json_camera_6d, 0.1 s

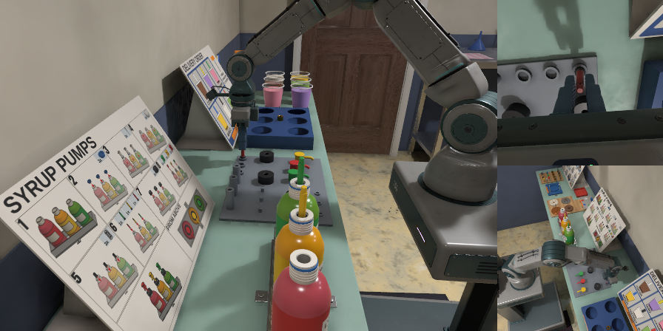R -17 -62 1031, 1 89 45, 10 -45 89, 13. Camera 1265, 0 -89 -45
{"arm": {"position": [-0.017, -0.062, 1.031], "rotation": [-0.995, -0.042, 0.096, 0.104, -0.445, 0.889], "gripper": 0.013}}

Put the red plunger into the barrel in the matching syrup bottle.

{"arm": {"position": [-0.017, -0.060, 1.032], "rotation": [-0.994, -0.044, 0.095, 0.105, -0.446, 0.889], "gripper": 0.013}}
